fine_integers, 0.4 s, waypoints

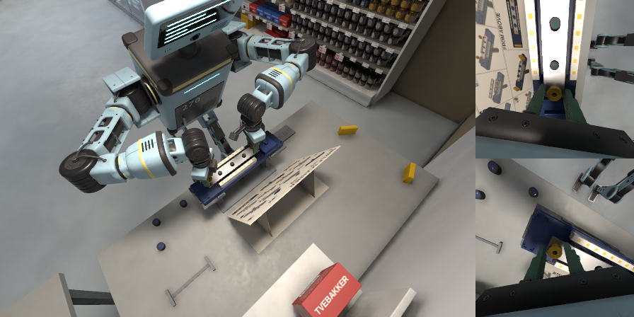R 439 -205 194, 0 0 -100, -66 75 0, 35. L 440 15 192, 1 1 -100, -97 22 0, 35. Base. Camera 833 -331 887, -46 32 -83, 64 76 -7
43888,-20459,19379,10984,-29394,-22,3501,43990,1491,19206,-19514,24520,27,3501,0,0,0

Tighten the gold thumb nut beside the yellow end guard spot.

43940,-20432,19387,23157,-21197,-59,3501,44087,1548,19249,-28519,12976,-83,3501,23,-1,0
